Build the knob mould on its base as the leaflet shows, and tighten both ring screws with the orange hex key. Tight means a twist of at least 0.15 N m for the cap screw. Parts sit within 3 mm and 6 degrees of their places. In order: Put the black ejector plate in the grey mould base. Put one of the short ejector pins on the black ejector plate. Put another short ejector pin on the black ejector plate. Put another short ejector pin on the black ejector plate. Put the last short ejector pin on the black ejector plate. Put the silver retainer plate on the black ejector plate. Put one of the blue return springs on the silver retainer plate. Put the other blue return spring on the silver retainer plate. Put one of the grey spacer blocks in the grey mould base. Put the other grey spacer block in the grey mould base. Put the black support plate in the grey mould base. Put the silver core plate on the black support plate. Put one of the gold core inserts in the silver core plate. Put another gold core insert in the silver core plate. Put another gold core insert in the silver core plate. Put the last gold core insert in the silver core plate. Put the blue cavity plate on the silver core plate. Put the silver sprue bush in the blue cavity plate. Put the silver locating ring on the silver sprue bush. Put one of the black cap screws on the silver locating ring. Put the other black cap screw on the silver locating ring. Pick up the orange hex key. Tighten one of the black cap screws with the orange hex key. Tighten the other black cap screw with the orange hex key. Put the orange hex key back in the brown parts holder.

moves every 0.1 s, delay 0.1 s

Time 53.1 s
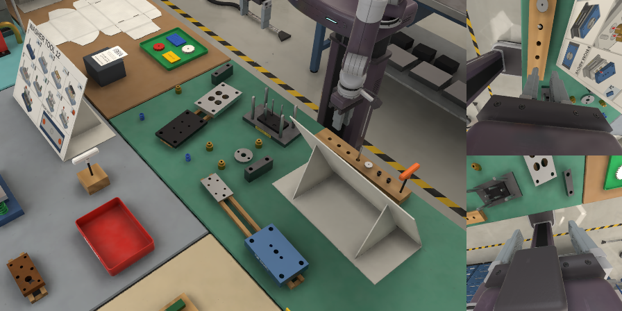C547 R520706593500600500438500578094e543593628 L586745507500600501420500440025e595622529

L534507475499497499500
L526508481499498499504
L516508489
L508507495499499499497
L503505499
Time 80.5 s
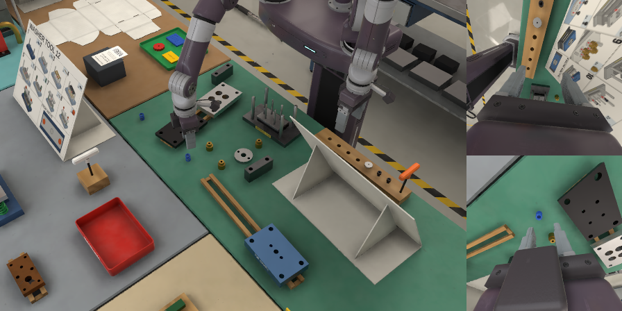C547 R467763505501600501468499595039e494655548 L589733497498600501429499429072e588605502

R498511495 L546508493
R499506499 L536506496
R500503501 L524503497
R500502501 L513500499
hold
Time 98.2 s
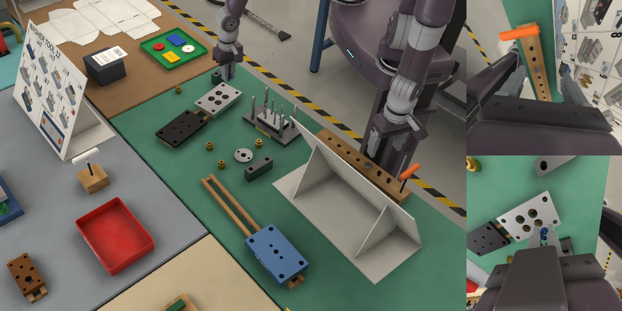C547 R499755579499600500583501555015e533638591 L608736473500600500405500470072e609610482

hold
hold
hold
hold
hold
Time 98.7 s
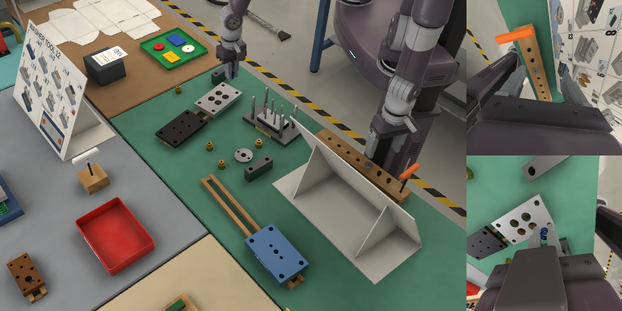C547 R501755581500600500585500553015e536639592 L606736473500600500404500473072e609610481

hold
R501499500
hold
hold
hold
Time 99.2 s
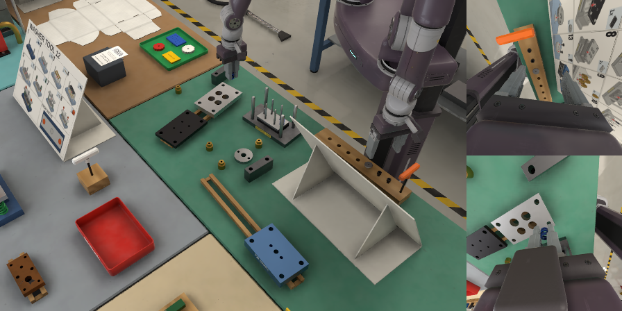C547 R501755581500600500585500553015e536639591 L607736473500600500404500473072e609610481

hold
hold
hold
R504490498
R508482493500498500500
R518482481500496500500
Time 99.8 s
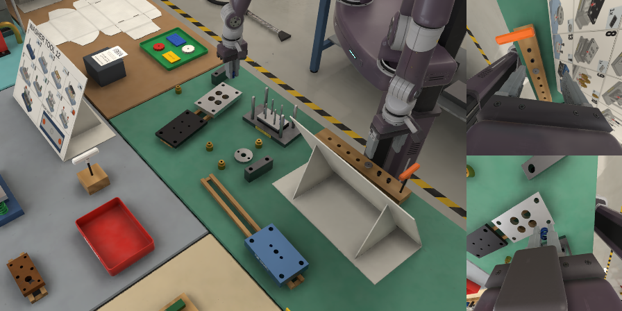C547 R502751579500600500584500554015e538635591 L607736473500600500404500473072e609610481

R527487469500494500500
R532489463500493500500
R533489463500492499500
R534493464499492499500
R535499465499493499500
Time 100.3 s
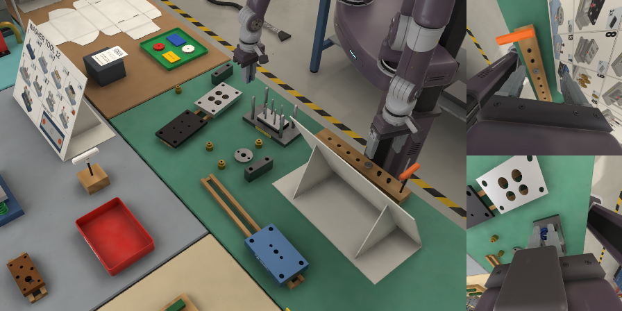C547 R519746561499600500576500565015e549628579 L607736472500600500404500473072e609610481

R531512470499494499500
R525526475499494499500
R515531483
R507530491
R502522498
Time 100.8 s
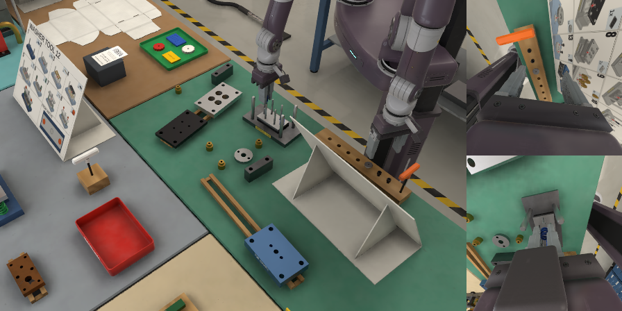C547 R530756549500600500571499570015e552634569 L607736472500600500404500473072e609610481

R500513501
R499506501
hold
R501500501
hold
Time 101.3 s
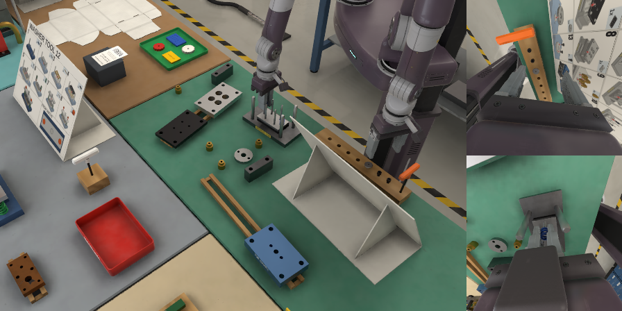C547 R529762549500600500571500570015e550640567 L607736473500600500404500473072e609610481

hold
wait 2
R500500501500499500500
R499501502
R499501503
R500501502
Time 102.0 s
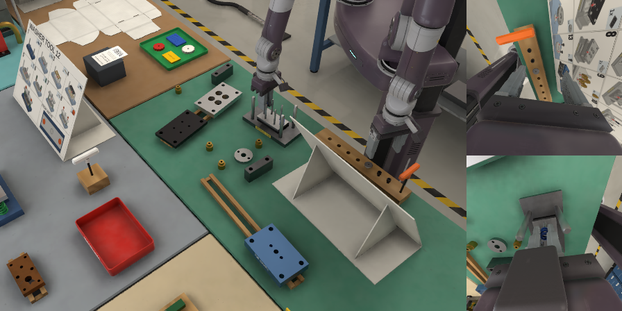C547 R529762549500600500571500571015e550641567 L607736472500600500404500473072e609610481

R501502501
R501503501
R501504501
R500504501
R500504500
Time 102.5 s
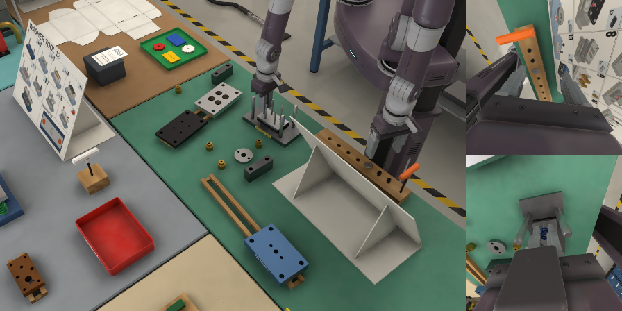C547 R529764549500600500571500571015e550642567 L607736472500600500404500473072e609610481

R500504500
R500504501
R500505501
R500505501
R500504501
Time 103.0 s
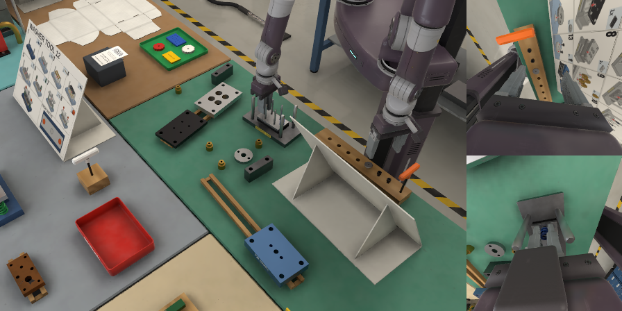C547 R529766549500600500571500571015e549644566 L607736472500600500404500473072e609610481

R499502501
R499502501
hold
R500501500
hold
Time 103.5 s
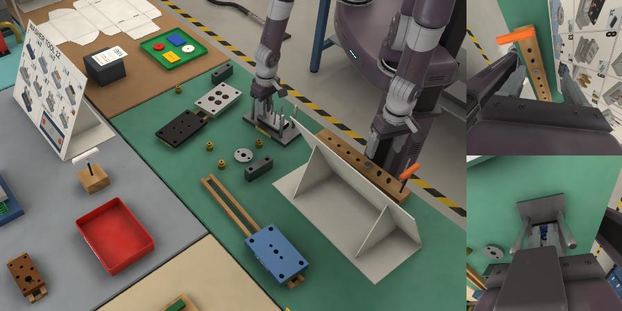C547 R529768549500600500571500571015e548646566 L607736473500600500404500473072e609610481

hold
hold
R500499501
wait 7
R500499501500500500515
hold
hold
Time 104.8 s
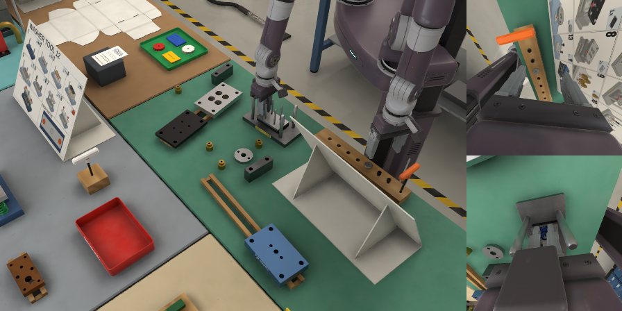C547 R529768549500600500571500571016e548646566 L607736472500600500404500473072e609610481

hold
hold
hold
R501488500 L501488501
R501476500 L501477501
R501475500 L501477501
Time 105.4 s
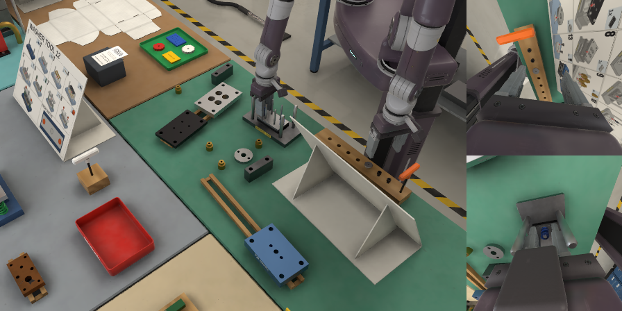C547 R529767549500600500571500571030e549645566 L607734472500600500404500473072e609608481

R502481501 L503483501
R502483500 L503485501500500499500
R501483500 L501485502500500500500
R501483502e505487503 L500484503e507490522
R501484501500501501500 L500484502e510492531
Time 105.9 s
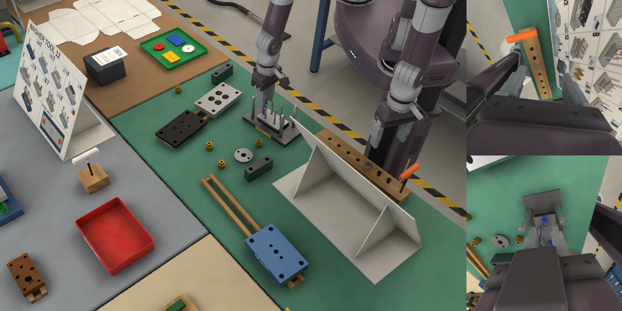C547 R529755549500600500571500571030e552635568 L607725472501600499404500473072e610598483

R503483503 L498482504501501502503e509492532
R500470510500500500500 L493470502500503501500e509485538
R498460521 L484460501500506500494e510486550
R495464535 L471461505500511500500e507490543
R492479548 L461472509501516500497e501495522
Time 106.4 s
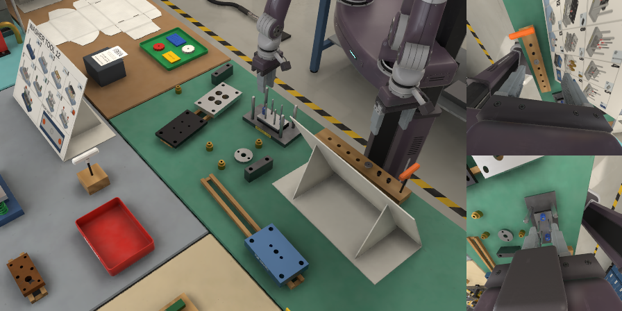C547 R529742553499600500571501570030e556623575 L604711472500600499403500477068e615592504

R491492555 L452485508501519500500e491499502
R492500556 L445494506501520500496e482502491
R492503556 L443497508501521501500e476504491
R492503557 L444497511501521501497
R492502558 L446497512500521501500
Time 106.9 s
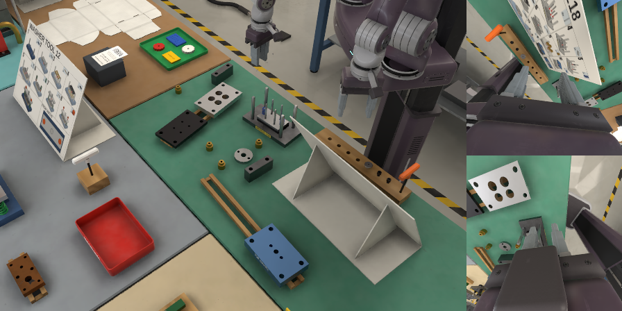C547 R524737581500600499571501570030e553617592 L578703476501600500401501511061e609592507

R491501557 L447498510500520502497
R490500556 L446498509501521502500
R489500554 L445498509501521501497
R492501544 L446498508500520501500
R495501531 L448497508500520502497
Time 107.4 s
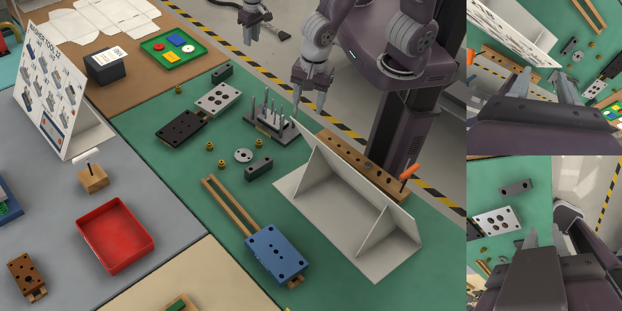C547 R518737610500600499571501570030e549618611 L548702481501600500412501548052e592596504

R498500517 L451503508500520502500
R501499507 L453513507500520501500
L462527505500516501500
L471540502500511501500
L484550500
